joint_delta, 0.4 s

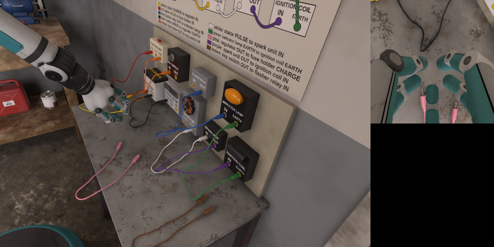R joints 14 2 137 42 8 53, 543 -94 100, 58 -5 -81, -24 -96 -12, 30, tips 0 -23 147, 22 -7 146, 13 19 146, -14 19 147, -22 -7 147. Torso joints 563. Base. Camera 216 -711 553, 59 55 -59, 71 -70 5

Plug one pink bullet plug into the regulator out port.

R626532471631619211501t500500500i500500500m500499500r500500500l500500500 B500500500
